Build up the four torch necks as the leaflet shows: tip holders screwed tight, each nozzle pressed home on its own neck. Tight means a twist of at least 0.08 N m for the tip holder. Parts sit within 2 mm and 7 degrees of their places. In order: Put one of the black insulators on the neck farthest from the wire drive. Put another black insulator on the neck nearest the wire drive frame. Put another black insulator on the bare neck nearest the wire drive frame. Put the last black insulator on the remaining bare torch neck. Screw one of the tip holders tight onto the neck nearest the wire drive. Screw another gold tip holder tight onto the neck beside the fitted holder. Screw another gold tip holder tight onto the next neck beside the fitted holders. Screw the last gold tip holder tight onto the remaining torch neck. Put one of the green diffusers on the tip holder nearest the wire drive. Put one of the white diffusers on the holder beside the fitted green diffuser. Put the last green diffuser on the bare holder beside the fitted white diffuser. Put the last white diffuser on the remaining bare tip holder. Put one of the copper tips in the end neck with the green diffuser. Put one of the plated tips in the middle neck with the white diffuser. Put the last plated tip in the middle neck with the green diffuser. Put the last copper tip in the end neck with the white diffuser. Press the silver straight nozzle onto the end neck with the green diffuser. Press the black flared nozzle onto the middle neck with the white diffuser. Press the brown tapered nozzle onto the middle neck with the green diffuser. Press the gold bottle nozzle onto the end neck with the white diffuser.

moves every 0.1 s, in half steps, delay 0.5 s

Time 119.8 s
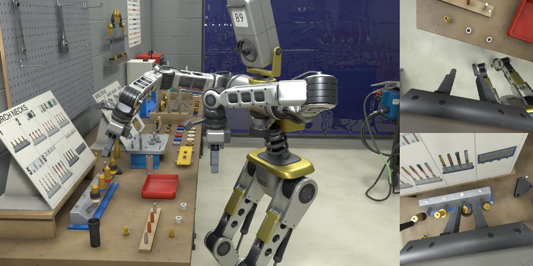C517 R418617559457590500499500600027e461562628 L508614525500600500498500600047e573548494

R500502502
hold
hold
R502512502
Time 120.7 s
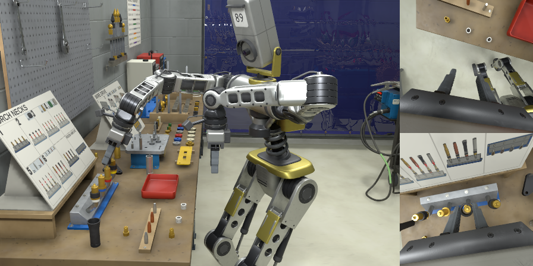C517 R418621558457590499499500600027e461565627 L508614525500600500498500600047e573548494

R500530502
R500530502
R500524502
R498516502
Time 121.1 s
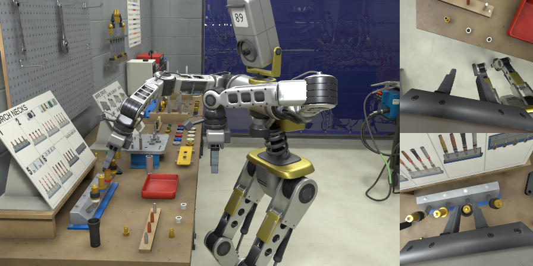C517 R418626558457590499499500600027e461567627 L508614525500600500498500600047e573548494

hold
R500504502
hold
hold
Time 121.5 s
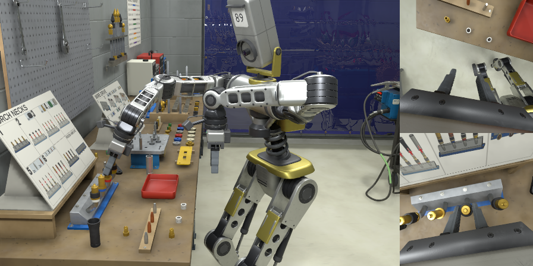C517 R418632558457590499499500600027e461571627 L508614525500600500498500600047e573548494

R500502502500500500520
hold
hold
hold
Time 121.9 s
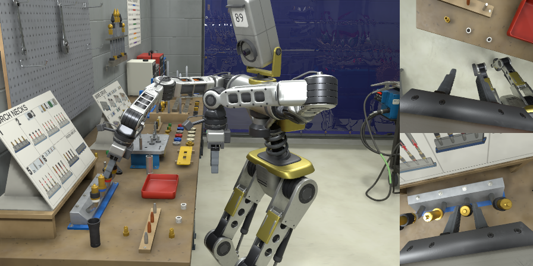C517 R418634558457590499499500600027e461571626 L508614525500600500498500600047e573548494

R500488498
R500470498
R494446506500494500500
R485424519500486502500
R473426544500480506500
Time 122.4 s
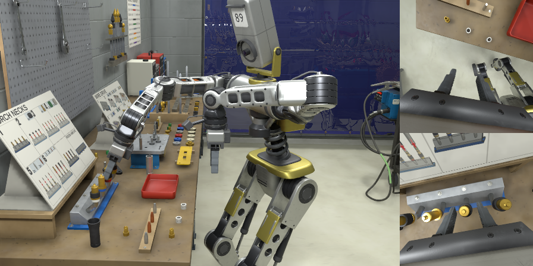C517 R418634558457590499499500600047e461571627 L508614525500600500498500600047e573548494

R469446572500474506500
R468472592500472506500e473474616
R470488600500474506500e482480621
R471496602500474506500
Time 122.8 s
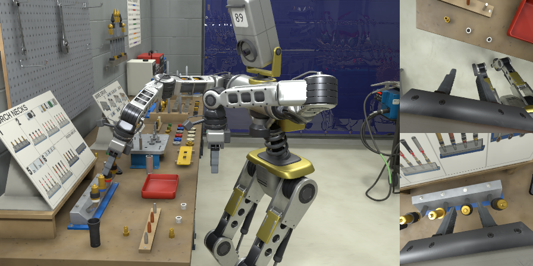C517 R417626559457590498496500600047e459566630 L508614525500600500498500600047e573548494

R471498602498474504500
R469500602498474504500
R468502600498474506500
R460510596498478506500
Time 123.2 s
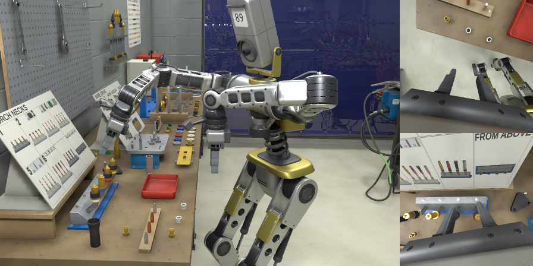C517 R410616575454588489477500597047e454559653 L508614525500600500498500600047e573548494

R448520589498482504500
R437534576498486504500
R428548562498490504500e505526520
R423562543e496526494
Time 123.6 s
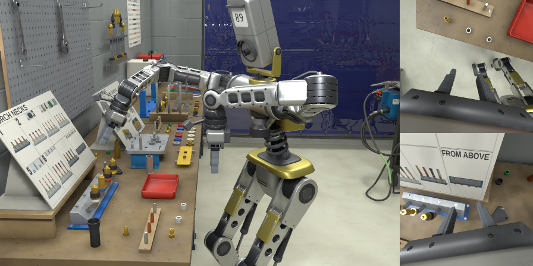C517 R404616596453586478458500591047e455562678 L508614525500600500498500600047e573548494

R422572527500500504500e486532469
R427580513500502504500
R434582502498504504500
R448572495
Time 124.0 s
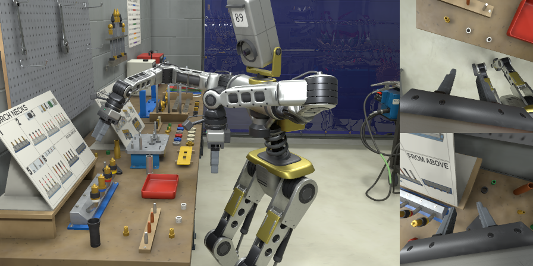C517 R392621614454584471447500585047e458567689 L508614525500600500498500600047e573548494

R464558492500502502500
R481536491500502502500
R492520494
R498508498
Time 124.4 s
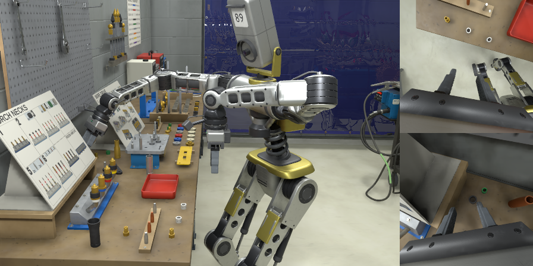C517 R376637619452582470447500585047e455576680 L508614525500600500498500600047e573548494

hold
hold
R500516500
R500532500
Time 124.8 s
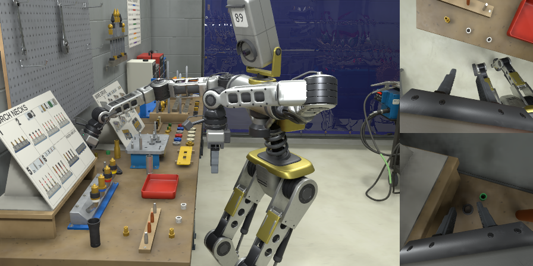C517 R369647618451582470448500586047e453582673 L508614525500600500498500600047e573548494

R500536500
R500524500
R502512500
hold
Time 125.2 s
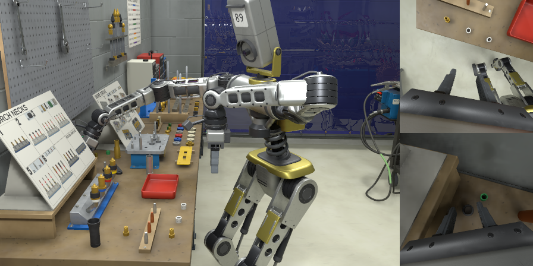C517 R369648618450582470448500586047e453583673 L508614525500600500498500600047e573548494

R500500500
R500500500500500500472
hold
hold
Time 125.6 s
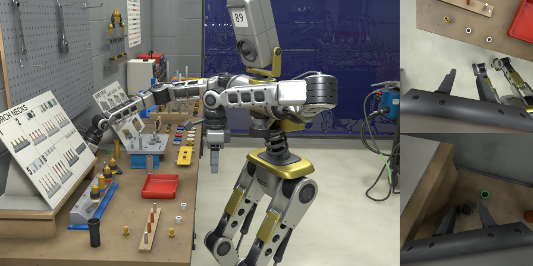C517 R369654618451582470448500586047e454586671 L508614525500600500498500600047e573548494

hold
R500498500
R508484503
R520470505500502498500
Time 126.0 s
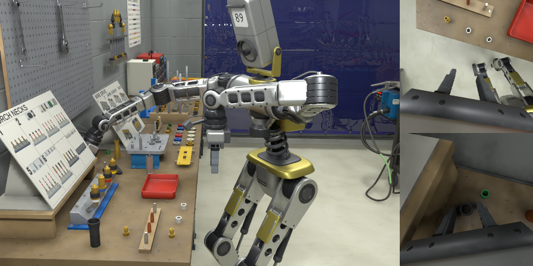C517 R369655618450582470448500586028e454586671 L508614525500600500498500600047e573548494

R538456506502504496500
R550452505502504496500
R544460503502504496500
R530476502
R516490501
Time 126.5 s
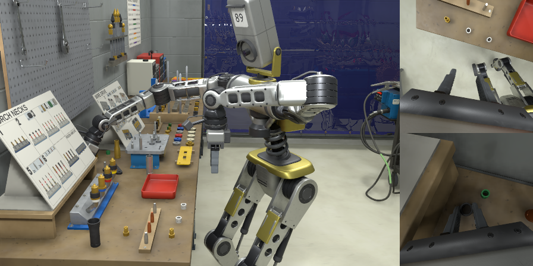C517 R370652618450582470449500586028e454583675 L508614525500600500498500600047e573548494

hold
R500500500
hold
R502498498
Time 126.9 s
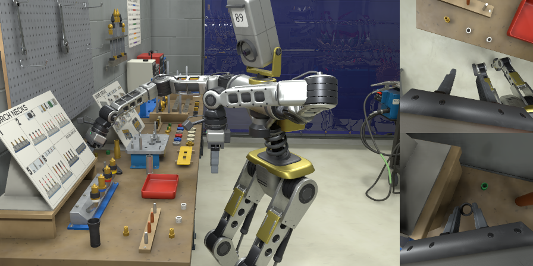C517 R379644619451583473451500587028e455576683 L508614525500600500498500600047e573548494

R512484497
R525464492
R543440483500498500500e510464525
R558424474500494500500
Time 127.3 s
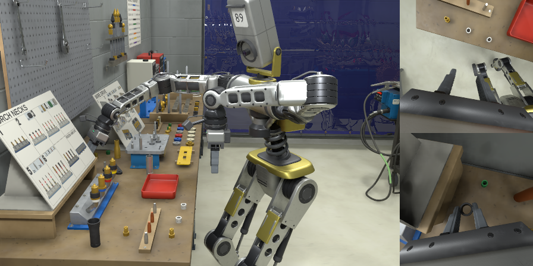C517 R380643619452583473451500587028e455576683 L508614525500600500498500600047e573548494

R564418464500494500500
R565422454500494500500
R562430438500494500500
R557442421500494500500
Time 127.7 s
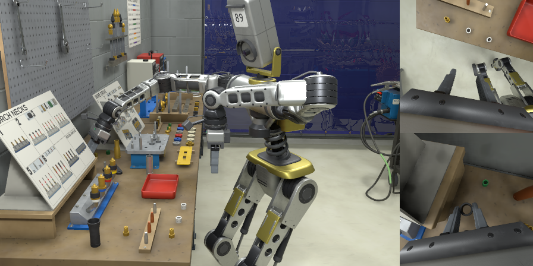C517 R384638618452583473451500587028e456572686 L508614525500600500498500600047e573548494

R544464407e484472439
R533486394e481478419
R525498389498500502500e482488407
R523502389498502502500
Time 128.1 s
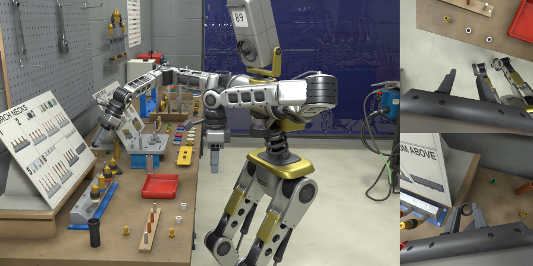C517 R396623612452583471448500585028e458566689 L508614525500600500498500600047e573548494

R523504389
R521506389
R519506389498502502500
R519508391
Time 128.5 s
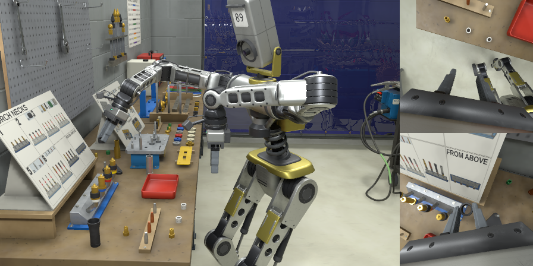C517 R407615590453583470446500584028e454560672 L508614525500600500498500600047e573548494

R519510391500502502500
R519512397500502502500
R517514419
R511516447
